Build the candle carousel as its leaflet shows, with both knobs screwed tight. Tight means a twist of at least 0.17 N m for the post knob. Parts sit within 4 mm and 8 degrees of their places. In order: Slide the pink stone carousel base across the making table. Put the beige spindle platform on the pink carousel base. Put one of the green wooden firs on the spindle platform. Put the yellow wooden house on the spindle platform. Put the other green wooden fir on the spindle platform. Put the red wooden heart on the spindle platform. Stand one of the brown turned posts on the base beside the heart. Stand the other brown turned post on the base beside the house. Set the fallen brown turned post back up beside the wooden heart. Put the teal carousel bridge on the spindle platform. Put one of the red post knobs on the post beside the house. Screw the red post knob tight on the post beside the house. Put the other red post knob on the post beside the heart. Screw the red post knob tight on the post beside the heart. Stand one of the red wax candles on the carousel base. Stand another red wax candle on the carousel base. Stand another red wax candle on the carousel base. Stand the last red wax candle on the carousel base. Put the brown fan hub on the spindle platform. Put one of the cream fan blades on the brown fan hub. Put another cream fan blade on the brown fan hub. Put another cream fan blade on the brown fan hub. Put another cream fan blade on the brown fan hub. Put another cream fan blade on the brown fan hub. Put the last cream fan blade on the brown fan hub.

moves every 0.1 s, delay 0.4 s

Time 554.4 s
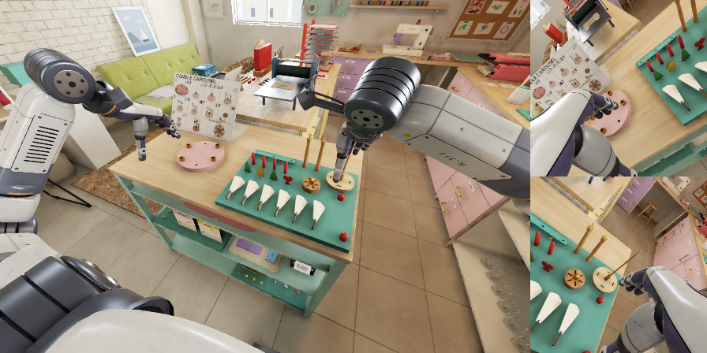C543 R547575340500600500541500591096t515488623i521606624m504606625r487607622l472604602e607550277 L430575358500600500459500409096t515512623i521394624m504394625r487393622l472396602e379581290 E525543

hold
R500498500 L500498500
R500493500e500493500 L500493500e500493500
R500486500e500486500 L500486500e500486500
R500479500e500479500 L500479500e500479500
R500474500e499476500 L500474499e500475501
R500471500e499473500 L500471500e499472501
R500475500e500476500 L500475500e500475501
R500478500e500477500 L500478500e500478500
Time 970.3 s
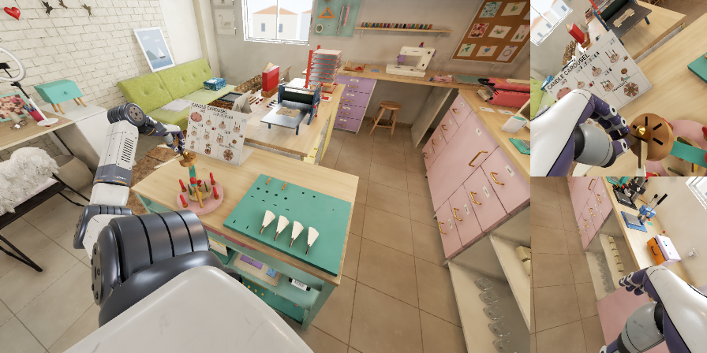C542 R613575276500600500592500538096t515488623i521606624m504606625r487607622l472604602e626541192 L414610410504600508460509409000t515460624i524446625m506447625r490458556l478459551e407599312 E551542

L500503500
L501505500
L500506500
L500505500
L500505500
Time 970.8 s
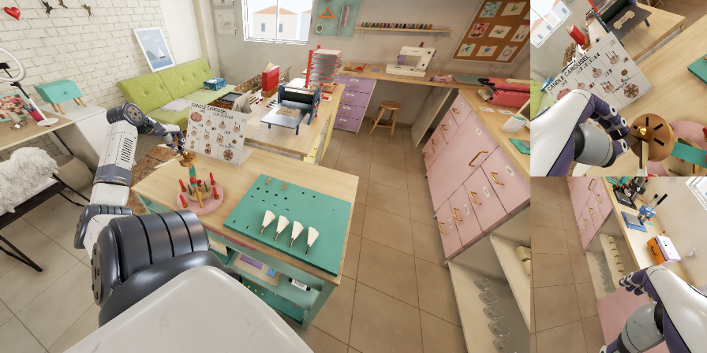C542 R613576276500600500592500538096t515488623i521606624m504606625r487607622l472604602e626541191 L414610410505599509459510409000t515460624i524446625m506447625r490457555l478459551e407599313 E551542

L500505501
L500505501
L500505500
L500505500
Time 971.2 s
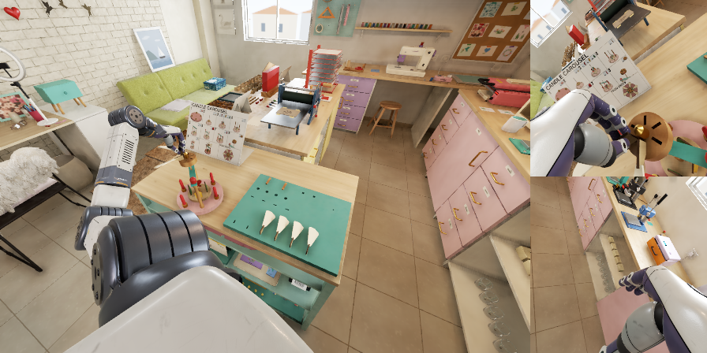C542 R613576276500600500592500538096t515488623i521606624m504606625r487607622l472604602e626541191 L414612410505600508459510409000t515460624i524446625m506447625r490457555l478459551e408600312 E551542

L500504500
hold
L500500500
hold
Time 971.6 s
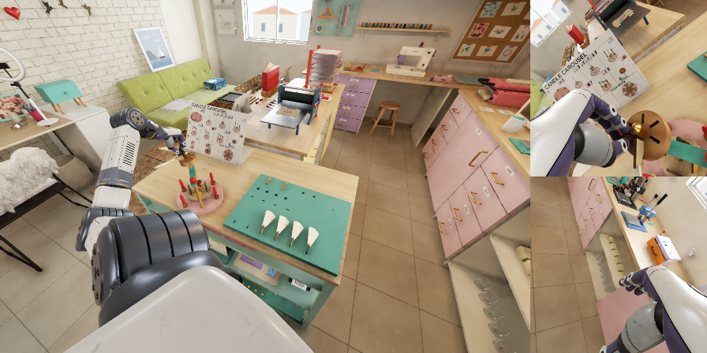C542 R613576276500600500592500538096t515488623i521606624m504606625r487607622l472604602e626541191 L414614411505600508459510409000t515460624i524446625m506447625r490457555l478459551e408601312 E551542

hold
hold
hold
hold
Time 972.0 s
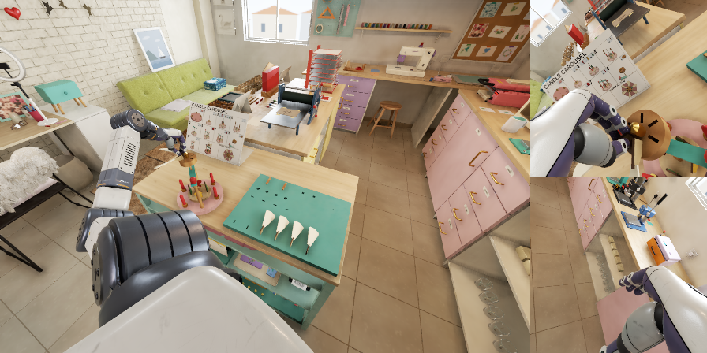C542 R613576276500600500592500538096t515488623i521606624m504606625r487607622l472604602e626541192 L414615411505600508459510409000t515460624i524446625m506447625r490457555l478459551e408601312 E551542

Lt500485494i498507498m500507497
Lt500494498i499503499m500503499
Lt500501500i500499500m500499500
Lt500503500i500497500m499497500
Lt500504500i500495500m500495500
Lt500512500i500488500m500487500r500501504l500501503
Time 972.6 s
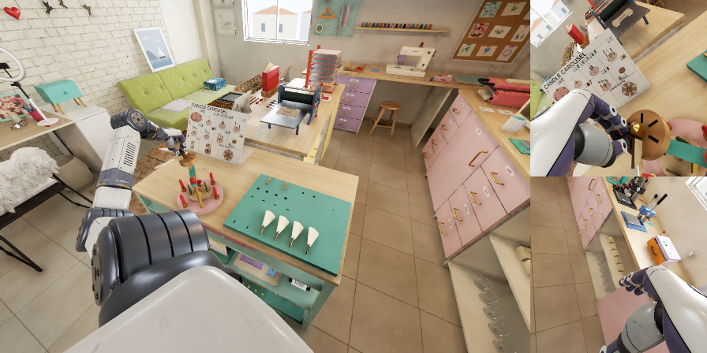C542 R613576276500600500592500538096t515488623i521606624m504606625r487607622l472604602e626541192 L414615411505600508459510409000t515460624i524446625m506447625r490457555l478459551e408601312 E551542

Lt500510500m500489500
Lm500493500r500502507l501502506
Lr500501503l501501503
Lr500500502
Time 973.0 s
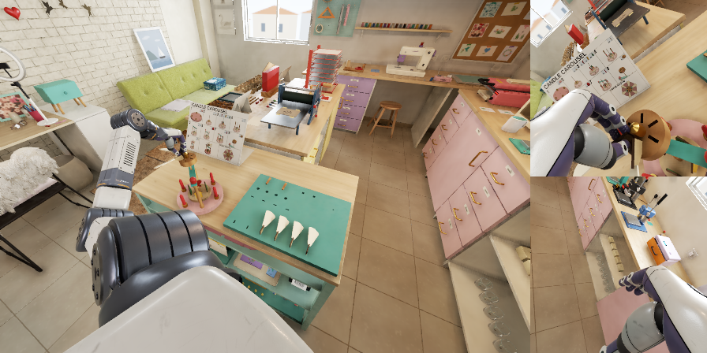C542 R613576276500600500592500538096t515488623i521606624m504606625r487607622l472604602e626541191 L414615411505600508459510409005t515464624i523443625m506443625r490457555l478459551e408601312 E551542

Lr500500502l500500502
hold
Lr500500502
L500492500r500500502l501500502
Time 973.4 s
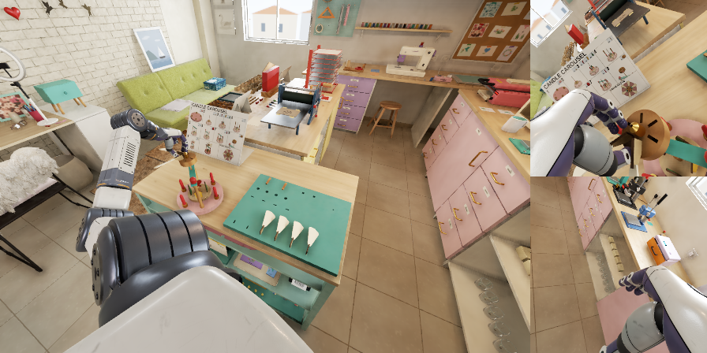C542 R613576276500600500592500538096t515488623i521606624m504606625r487607622l472604602e626541191 L414615411505600508459510409026t515473624i524433625m506433625r490459562l478461556e408601312 E551542

L501483500
L507479497500501500500
L515482493
L527490486500506500500
L538498480499512500500
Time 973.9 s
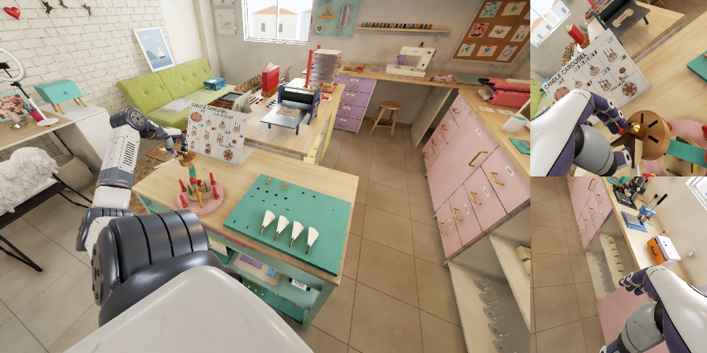C542 R613575276500600500592500538096t515488623i521606624m504606625r487607622l472604602e626541191 L414613411505600508459510409026t515474624i524433625m506433625r490459565l479461559e408600312 E551542

L548509473498520500500
L554516470498526501500
L555524467498529501500
L553527467498529500500
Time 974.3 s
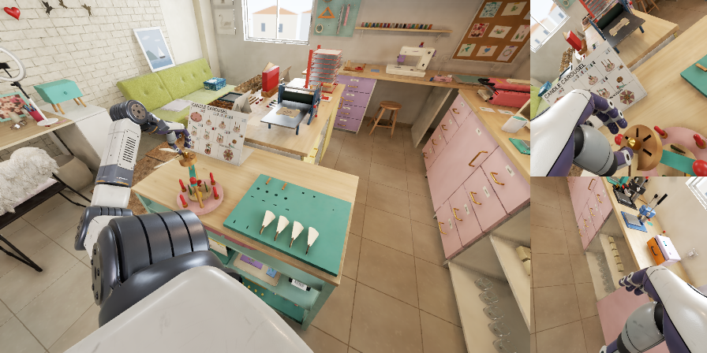C542 R613576276500600500592500538096t515488623i521606624m504606625r487607622l472604602e626541191 L422607407506600508454510412026t515474624i524433625m506433625r490459565l479461560e408600312 E551542

L552530467498527500500e504511490
L553531467499526500500e504510492
L553533465499525500500
L551534465499525500500
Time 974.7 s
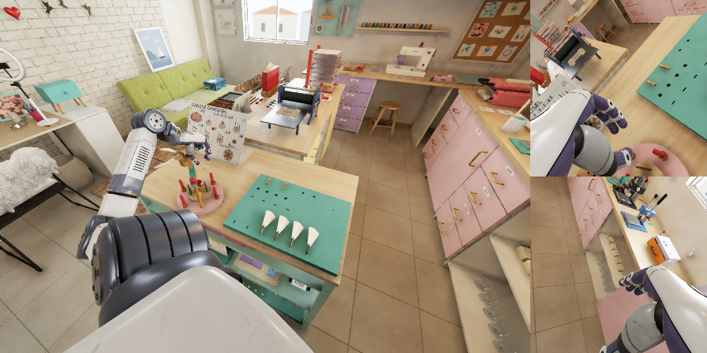C542 R613576276500600500592500538096t515488623i521606624m504606625r487607622l472604602e626541191 L443614395506600504427507432026t515474624i524433625m506433625r490459565l479461560e409604308 E551542

L549536466499525501500
L548539467499526501500
L546540469499527501500
L544542469499529501500
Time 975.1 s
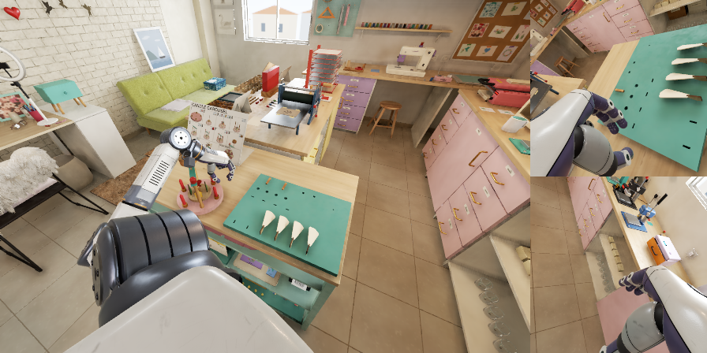C542 R613575276500600500592500538096t515488623i521606624m504606625r487607622l472604602e626541192 L464626381505600500408505462026t515474624i524433625m506433625r490459565l479461560e411609305 E551542

L541544472499531501500
L538545475500532501500
L528538482500527501500
L518529487500519501500
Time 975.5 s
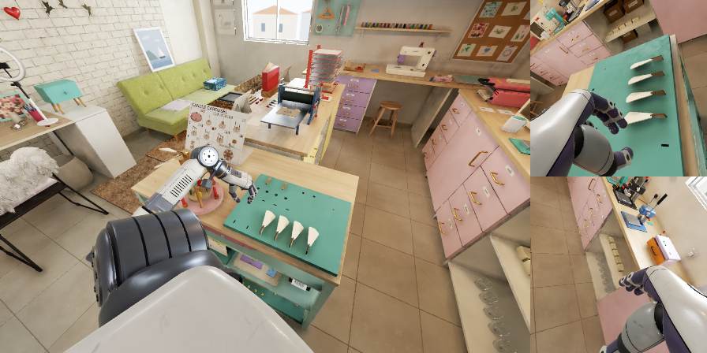C542 R613575276500600500592500538096t515488623i521606624m504606625r487607622l472604602e626541192 L483642368502600497400502498026t515474624i524433625m506433625r490459565l479461560e414612305 E551542

L508515494500510500500
L503506497
hold
hold
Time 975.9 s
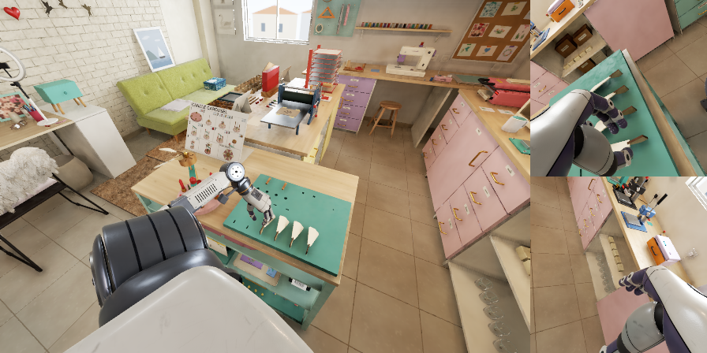C542 R613575276500600500592500538096t515488623i521606624m504606625r487607622l472604602e625541191 L496658359499600497407500538026t515474624i524433625m506433625r490459566l479461560e421614312 E551542

hold
L500512500t501498500i500501500m500501500
L500522500t501489498i499505499m500506498r500500499l500500499
L500527499t501496499i500502499m500503499r500501500l500500499
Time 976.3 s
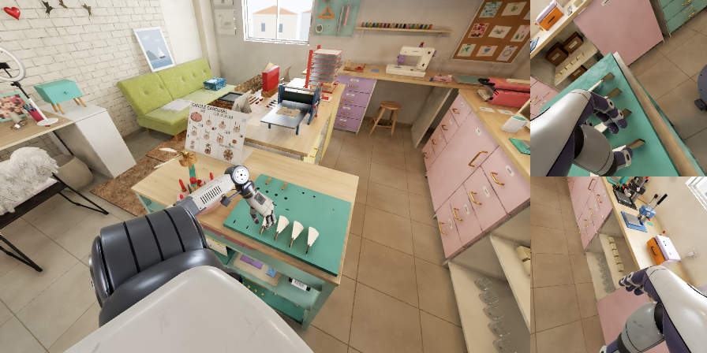C542 R613575276500600500592500538096t515488623i521606624m504606625r487607622l472604602e626541192 L498661358499600497410501543026t515474624i524433625m506433625r490459566l479461560e423614314 E551542

L500522500t501487496i499507498m500507497r500500498l500500498
L501513499t499505502i501499501m500498501r500500501l500500501
L500505500
hold
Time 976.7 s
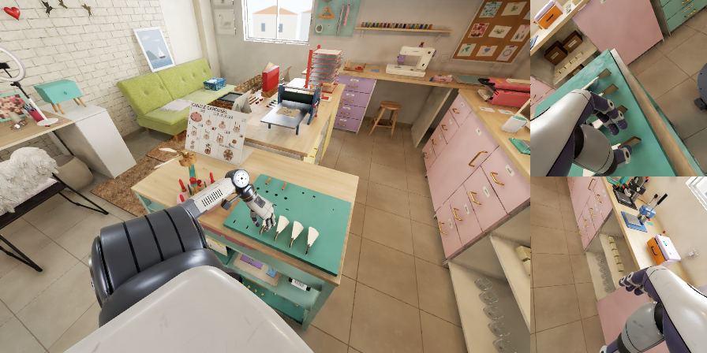C542 R613575276500600500592500538096t515488623i521606624m504606625r487607622l472604602e626541191 L498666358499600496410501543017t515468623i523436625m506436624r490459565l479461559e424616313 E551542

hold
Li500499500
hold
Lt500493500i500505500m500504500
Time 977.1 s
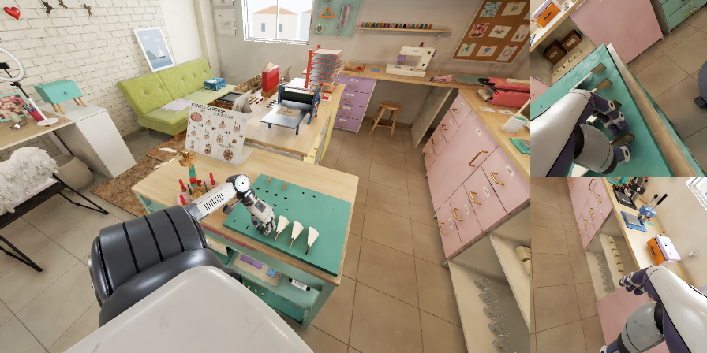C542 R613575276500600500592500538096t515488623i521606624m504606625r487607622l472604602e626541191 L498671357499600497410501543020t515470624i524436625m506435625r490460566l478461560e425617312 E551542

Li500505500
Lt500493499i500505500m500505500
Lt500494499i500505500m500505500
Lt500495500i500505500m500505500
Li500506500m500505500
Lt500496500i500506500m500505500
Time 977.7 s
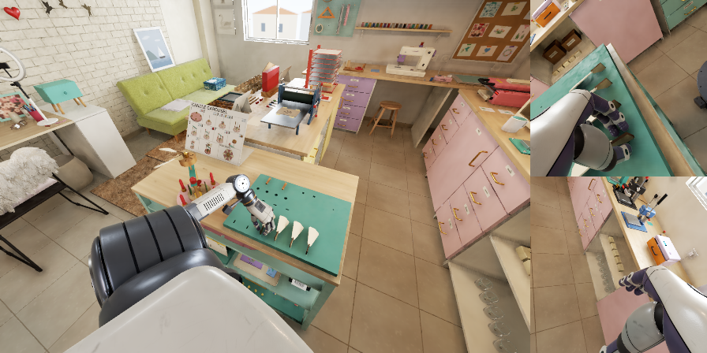C542 R613575276500600500592500538096t515488623i521606624m504606625r487607622l472604602e626541191 L498671357499600497410501543014t515467625i524439626m506438625r490460566l478461560e425617312 E551542

Lt501500500i500506500m500505500
Lt501491497i499503498m500502498r500500499l501500499
Lt502483493i498506496m500505496r500500497l501500497
Lt502476490i497508495m500507495
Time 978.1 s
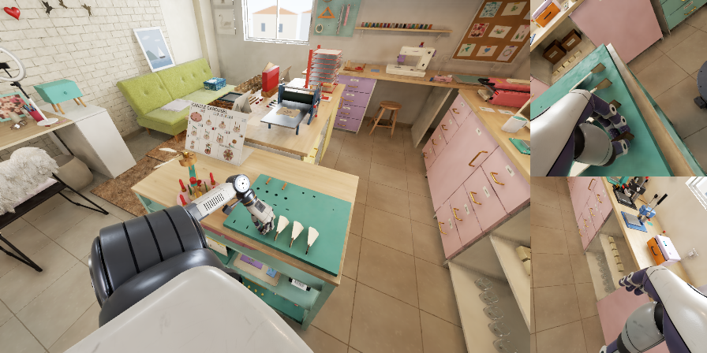C542 R613575276500600500592500538096t515488623i521606624m504606625r487607622l472604602e626541191 L498671357499600497410501543003t515461625i524444626m506444625r490460566l478461560e425617312 E551542

Lt502479492r500500497l501500497
L500498500t502481492i497510496r500500497
L500489500l500500498
L500480501r500500497l500500498
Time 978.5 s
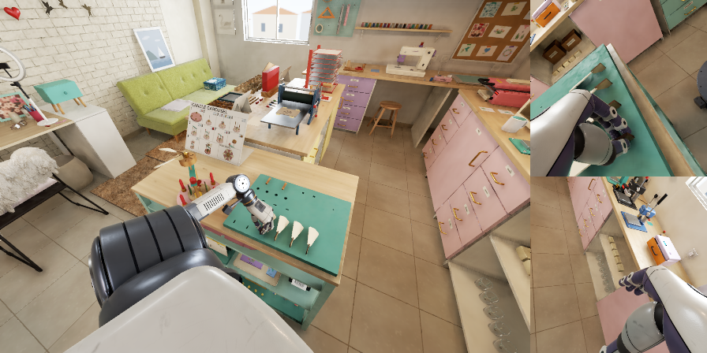C542 R613575276500600500592500538096t515488623i521606624m504606625r487607622l472604602e626541192 L498671357499600497410501543000t515460624i524446626m506445625r490460565l479461558e425617312 E551542

L498476504500499500500
L496476508500498500500m498509496r500499497l500499498
L491473514500496500500
L486469519500494499500
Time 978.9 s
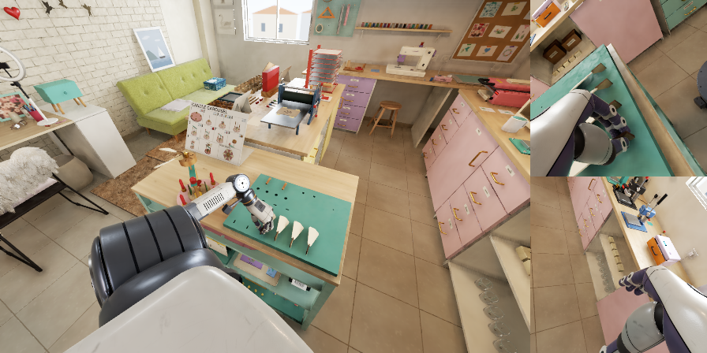C542 R613575276500600500592500538096t515488623i521606624m504606625r487607622l472604602e626541191 L498670357499600497410501543000t515459624i524445625m507445625r490460561l479461555e424617312 E551542

L481462525500491498500t503482493r500499498l500499498
L476457531500490498500
L472455535500490498500
L468456537500490499500r499498499l500499500
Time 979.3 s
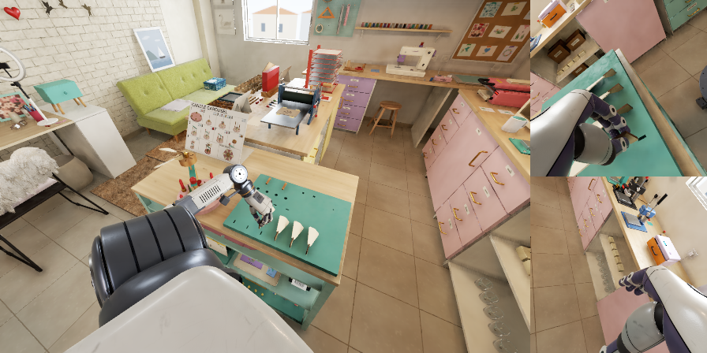C542 R613575276500600500592500538096t515488623i521606624m504606625r487607622l472604602e626541191 L496660361499600497408500540000t514459624i524445625m506445625r490459558l479460553e422613315 E551542

L466458537500490499500
L465459537500490499500
L463460539500490498500
L460462539501491498500
